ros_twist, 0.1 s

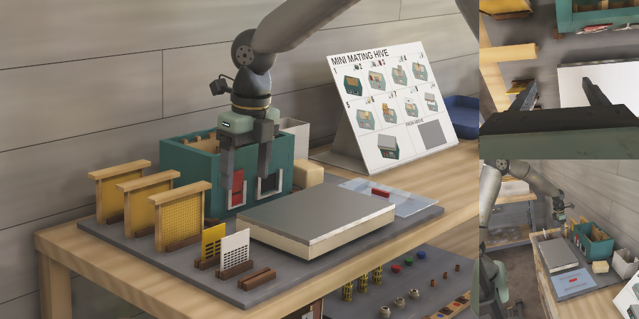R 225 -487 133, 0 -5 -100, -100 -1 0, 81. Base. Camera 1129 364 554, -69 -66 -30, -70 72 3

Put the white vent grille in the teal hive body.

twist: {linear: {x: 0.179, y: 0.155, z: -0.001}, angular: {x: -0.03, y: 0.01, z: 0.00}}
gripper: {position: 0.086}
cmd_vel: {linear: {x: 0.000, y: 0.000}, angular: {z: 0.00}}
